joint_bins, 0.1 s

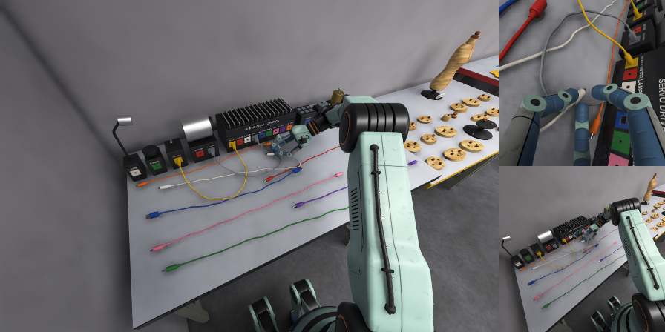R joints 32 50 66 -124 -86 111, 559 -137 36, 18 79 -58, 92 7 39, 17, tips 0 -14 147, 20 11 147, -12 7 147. Torso joints 165. Base. Camera 53 181 593, 62 -24 -75, -37 -93 0

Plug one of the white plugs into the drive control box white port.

127 126 129 125 133 135 31 128 128 128 128 128 128 128 128 128 128 128 128 128
